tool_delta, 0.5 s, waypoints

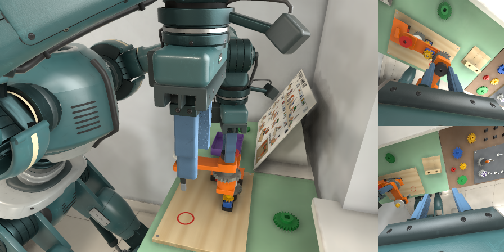R 6 158 269, 0 100 0, -26 0 -96, 54. L 85 305 517, 0 100 1, 0 1 -100, 30. Base. Camera 1253, 0 42 91, 100 0 0

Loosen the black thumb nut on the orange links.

R500500500 L500501500499499382492 B500500500
